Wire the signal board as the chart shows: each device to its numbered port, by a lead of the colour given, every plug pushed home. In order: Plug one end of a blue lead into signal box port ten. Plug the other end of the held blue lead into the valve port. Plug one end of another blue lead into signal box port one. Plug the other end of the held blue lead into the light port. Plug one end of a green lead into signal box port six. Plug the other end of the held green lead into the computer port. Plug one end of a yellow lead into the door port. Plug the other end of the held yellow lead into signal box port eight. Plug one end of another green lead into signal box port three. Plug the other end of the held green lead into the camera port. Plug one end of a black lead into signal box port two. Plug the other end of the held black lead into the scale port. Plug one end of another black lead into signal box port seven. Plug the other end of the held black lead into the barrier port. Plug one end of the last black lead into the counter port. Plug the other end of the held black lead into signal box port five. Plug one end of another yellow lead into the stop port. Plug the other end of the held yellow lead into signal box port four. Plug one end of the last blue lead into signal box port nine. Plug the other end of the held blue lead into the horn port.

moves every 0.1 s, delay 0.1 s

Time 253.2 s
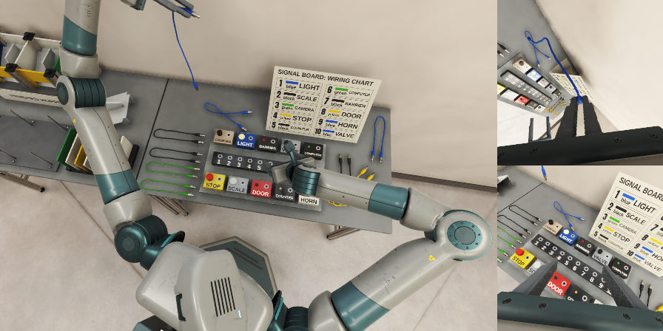C570 R522727343484582555596500527100e606653269 L453649427569571511539450577012e380660365

hold
hold
hold
hold
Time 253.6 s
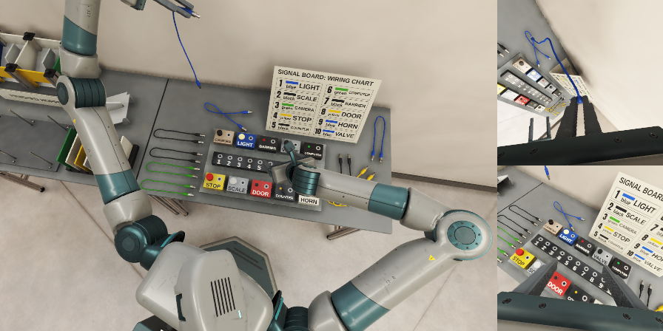C570 R522727343484582555596500527100e606653269 L453649427569571511539450577012e380660365

hold
hold
hold
hold
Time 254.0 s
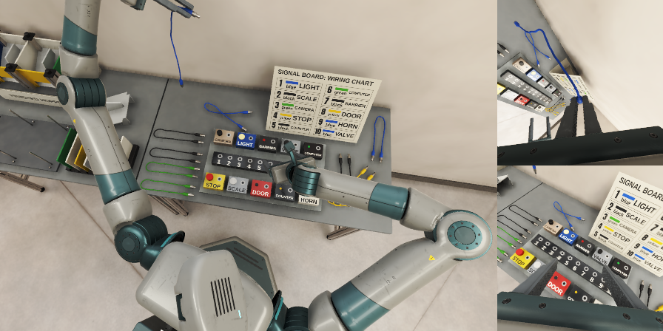C570 R522727343484582555596500527100e606653269 L453649427569571511539450577012e380660365

hold
hold
hold
hold
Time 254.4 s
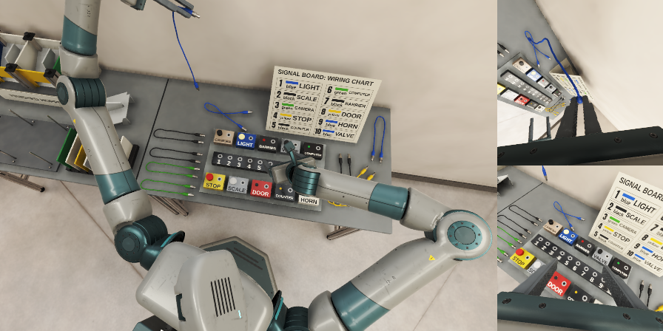C570 R522727343484582555596500527100e606653269 L453649427569571511539450577012e380660365

hold
hold
hold
hold
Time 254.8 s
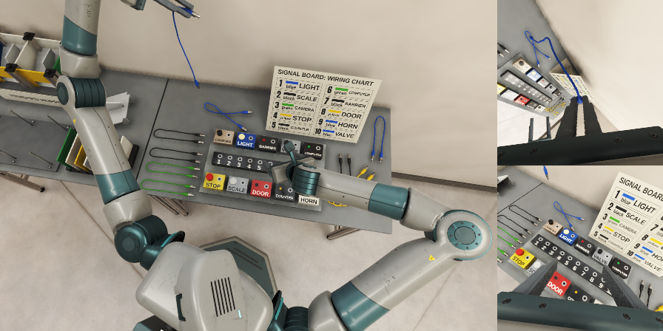C570 R522727343484582555596500527100e606653269 L453649427569571511539450577012e380660365

hold
hold
hold
hold
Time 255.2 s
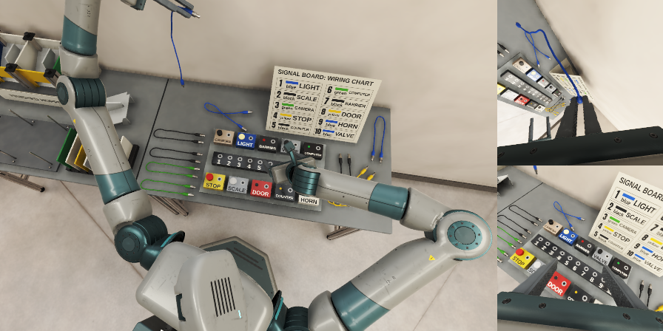C570 R522727343484582555596500527100e606653269 L453649427569571511539450577012e380660365

L501497496501502500500
L502496493503504500500
L505494488505507501500
L508493484507509501500
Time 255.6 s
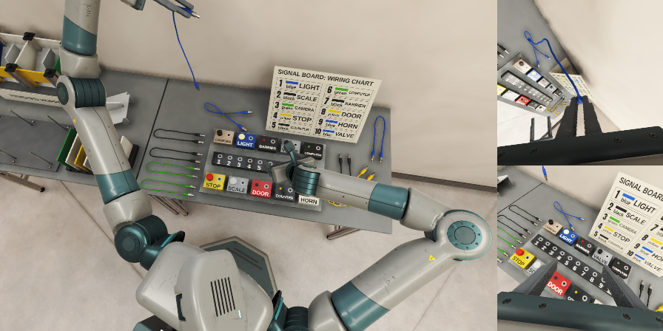C570 R522727343484582555596500527100e606653269 L453648427570571510541449576012e380660365

L513491479508511501500
L517490474509512500500
L521489470509512500500
L524490467509512500500
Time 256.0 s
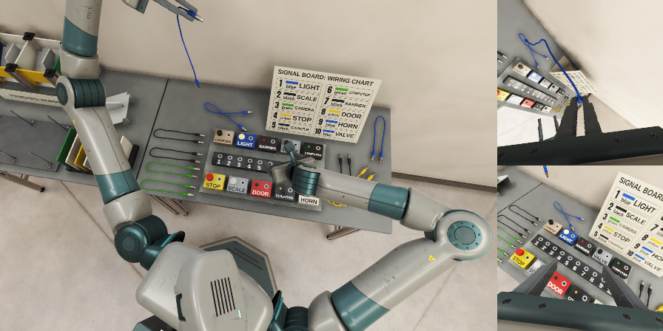C570 R522727343484582555596500527100e606653269 L457646421570571509550443565012e380660365

R500499498 L528490463509512500500
L533489459510513499500e503500501
L538489454510513498500e503499501
L541489450510513498500
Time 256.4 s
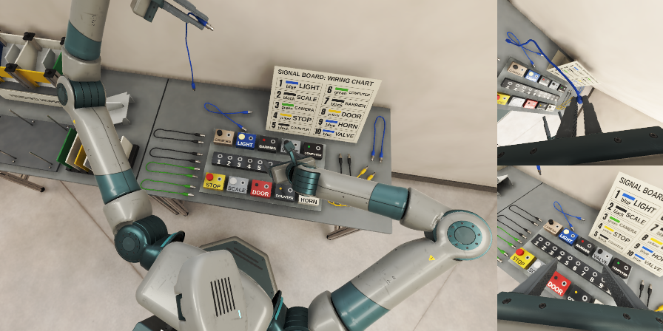C570 R522727343484582555596500527100e606653269 L466643409571570507557436552012e380660365

L544489448510512498500
L546490447510512498500
L547491447510512497500
L547492446510513497500
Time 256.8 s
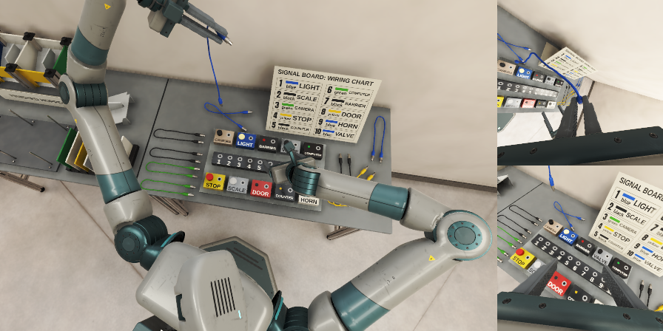C570 R522727343484582555596500527100e606653269 L480640393573568505562430536012e382659365

L547493446509513496500e518495505
L546494446509512496500
L546495446509512496500
L547495447510512495500
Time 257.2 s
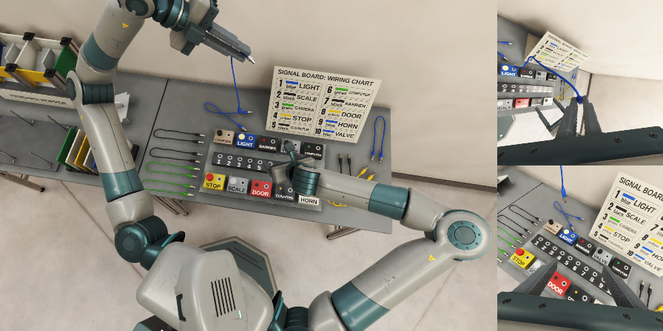C570 R522727343484582555596500527100e606653269 L495638377576565502563425520012e387657367

L547497448509512495500
L545498449509512495500
L542499452508512495500e527496505
L538499455509513494500e525498505
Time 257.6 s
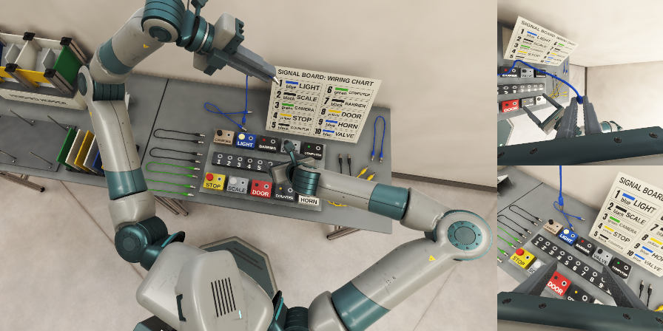C570 R522727343484582555596500527100e606653269 L510637361579561499561421503012e395655369

L533500459508513494500e523500505
L529500463508512494500
L525500468507512494500
L522500473507511494500
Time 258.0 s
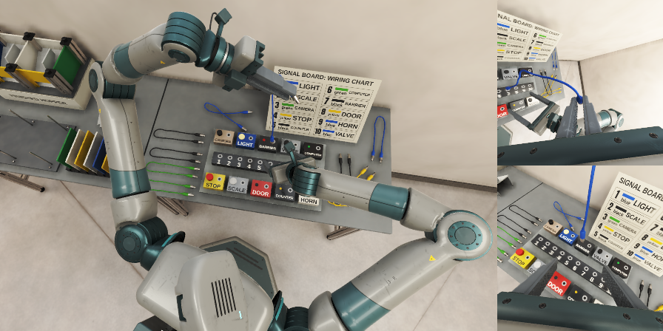C570 R522727343484582555596500527100e606653269 L521637348583556493555417488012e403654370

L517500477506510495500
L513500481505509495500
L509499486504507496500
L506499490503505497500
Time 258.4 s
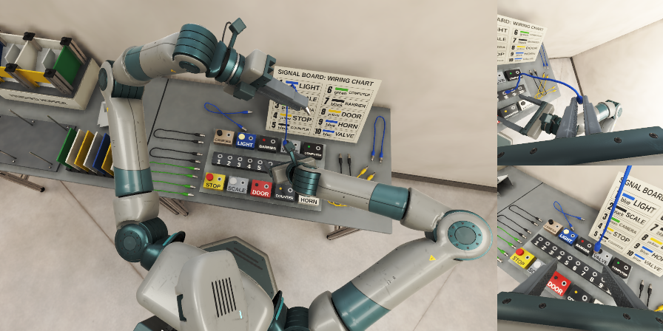C570 R522727343484582555596500527100e606653269 L527638341585552487548416477012e408656371

hold
hold
hold
hold
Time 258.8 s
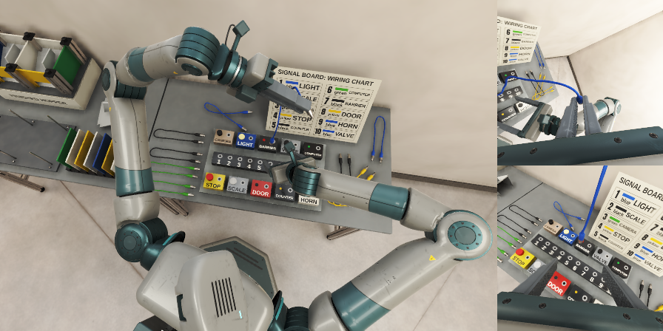C570 R522727343484582555596500527100e606653269 L528638340585551486546415473012e409657372

hold
hold
hold
L499500498
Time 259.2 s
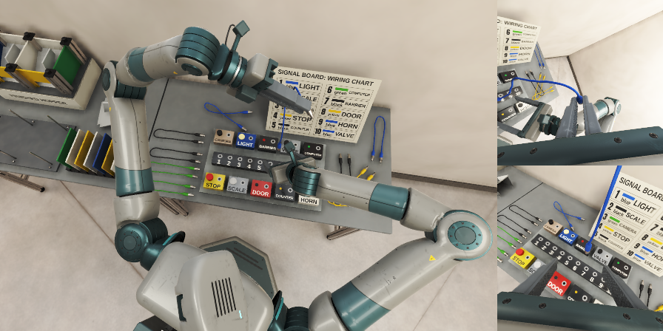C570 R522727343484582555596500527100e606653269 L528638339585551486546415473012e409657372

R499499499
hold
hold
hold
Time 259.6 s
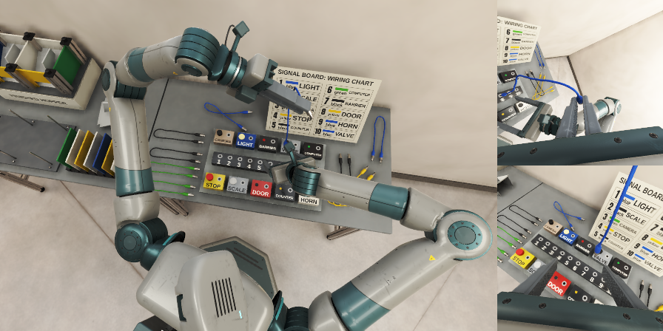C570 R522727343484582555596500527100e606653269 L528638339585551486546415473012e409657372

hold
hold
hold
hold
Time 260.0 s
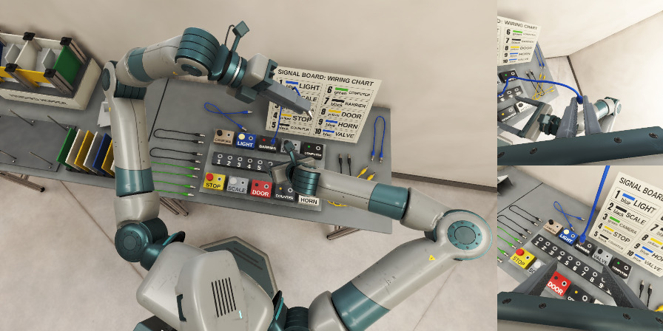C570 R522727343484582555596500527100e606653269 L528638339585551486546415473012e409657372

hold
hold
hold
hold
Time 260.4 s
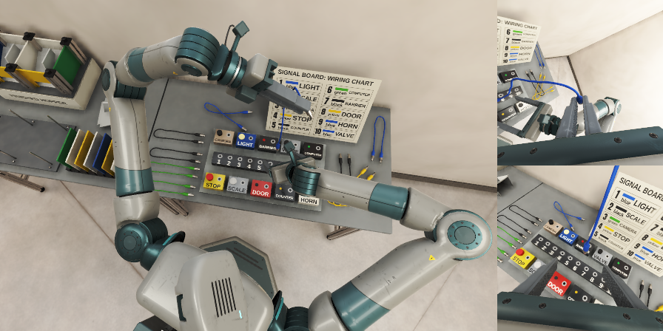C570 R522727343484582555596500527100e606653269 L528638339585551486546415473012e409657372

hold
hold
hold
hold
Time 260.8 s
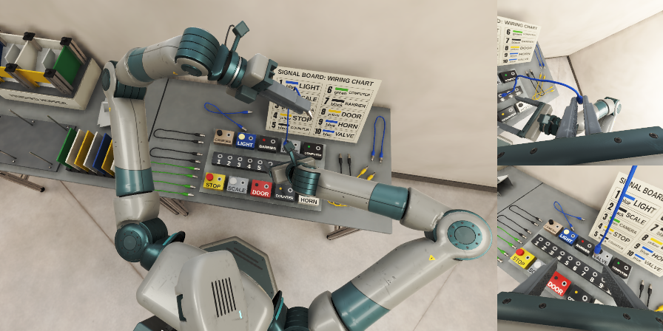C570 R522727343484582555596500527100e606653269 L528638339585551486546415473012e409657372

hold
hold
hold
hold
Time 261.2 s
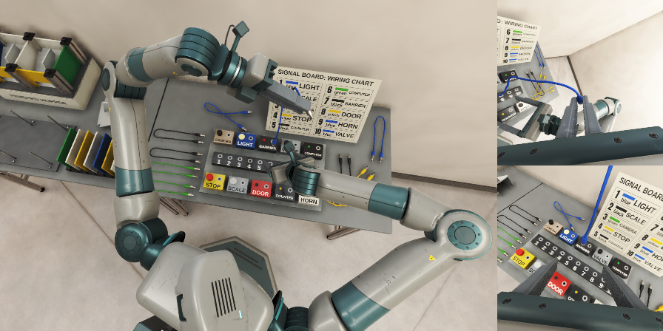C570 R522727343484582555596500527100e606653269 L528638339585551486546415473012e409657372

hold
hold
hold
hold
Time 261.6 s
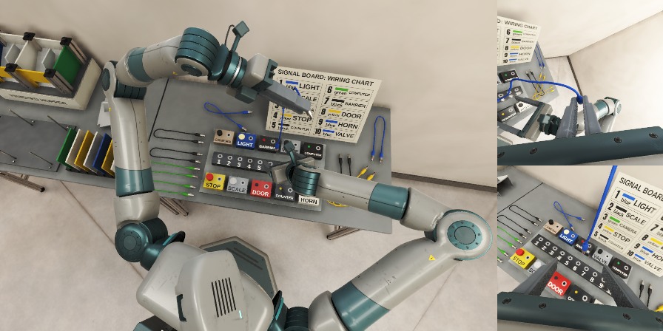C570 R522727343484582555596500527100e606653269 L528638339585551486546415473012e409657372

hold
hold
hold
hold
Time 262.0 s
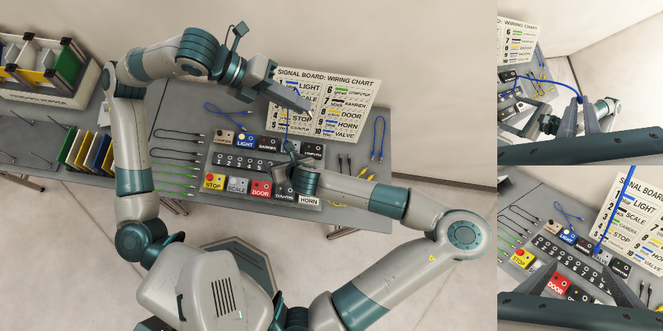C570 R522727343484582555596500527100e606653269 L528638339585551486546415473012e409657372

hold
hold
hold
hold
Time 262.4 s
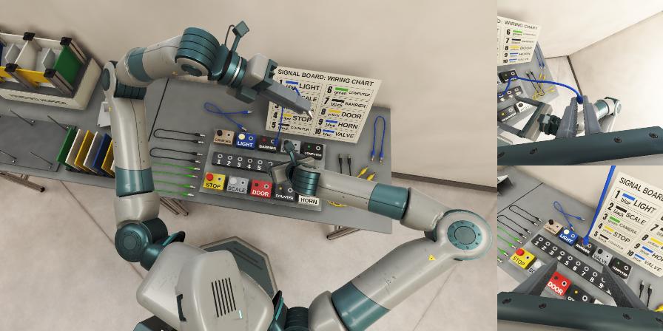C570 R522727343484582555596500527100e606653269 L528638339585551486546415473012e409657372

hold
hold
hold
hold
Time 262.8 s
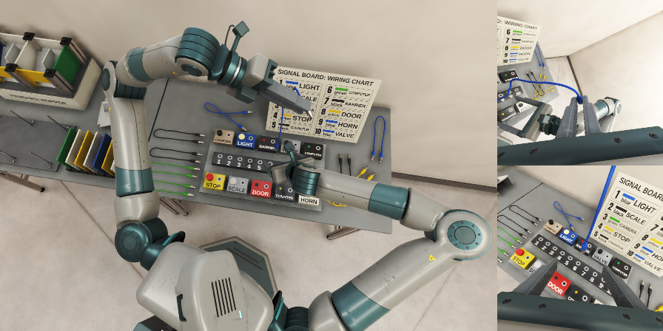C570 R522727343484582555596500527100e606653269 L528638339585551486546415473012e409657372

hold
hold
hold
hold
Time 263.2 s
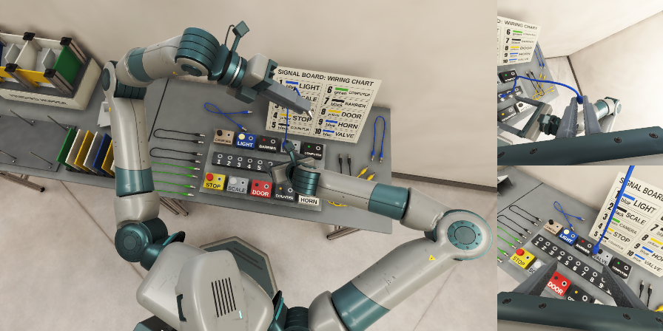C570 R522727343484582555596500527100e606653269 L528638339585551486546415473012e409657372

hold
hold
hold
hold
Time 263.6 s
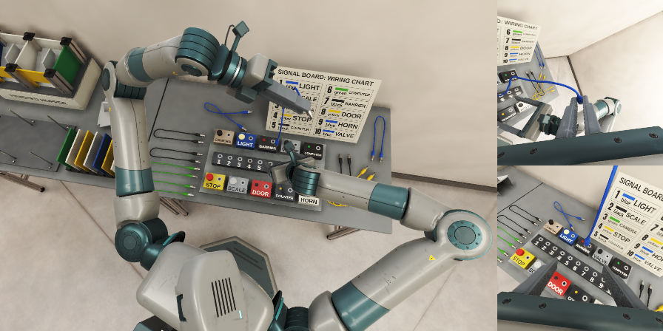C570 R522727343484582555596500527100e606653269 L528638339585551486546415473012e409657372

hold
hold
hold
hold
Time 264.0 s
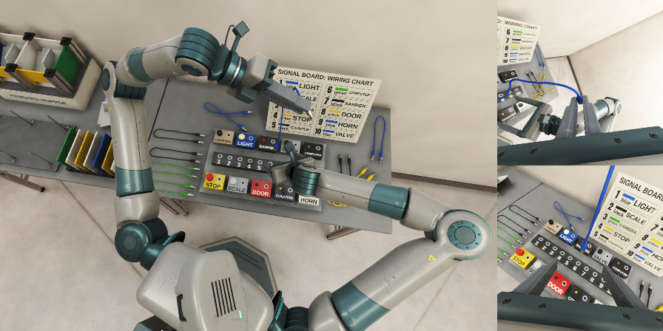C570 R522727343484582555596500527100e606653269 L528638339585551486546415473012e409657372

hold
hold
hold
hold
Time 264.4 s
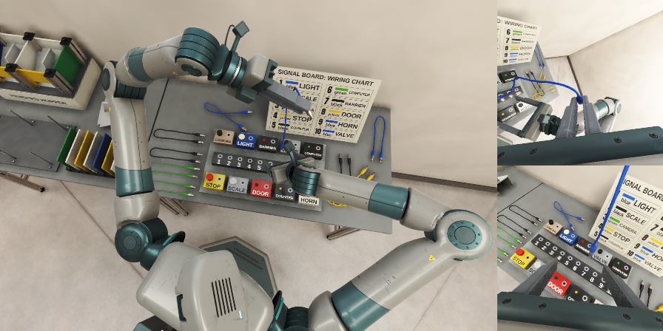C570 R522727343484582555596500527100e606653269 L528638339585551486546415473012e409657372

hold
hold
hold
hold
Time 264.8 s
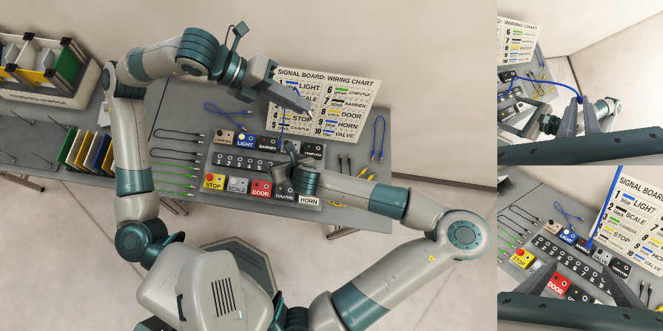C570 R522727343484582555596500527100e606653269 L528638339585551486546415473012e409657372

hold
hold
hold
hold
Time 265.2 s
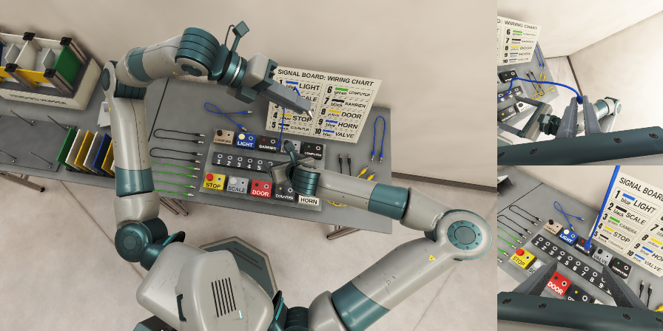C570 R522727343484582555596500527100e606653269 L528638339585551486546415473012e409657372

hold
hold
hold
R501499505
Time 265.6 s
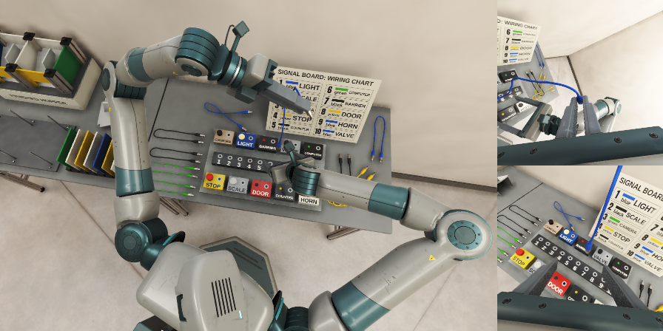C570 R522727343484582555596500527100e606653269 L528638339585551486546415473012e409657372

R502499513501500500500
R502499526
R501499534
R499498534
